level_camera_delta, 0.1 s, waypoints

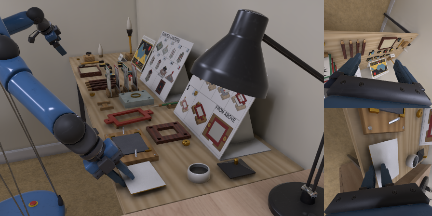R -115 519 767, 55 81 22, 75 -59 31, 20. L -521 304 1630, 20 73 65, -41 -54 73, 94. Base. Camera 541, -1 37 93, 100 3 0

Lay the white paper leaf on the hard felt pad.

R500500500500500500490 L501500500499500501500 B500500500
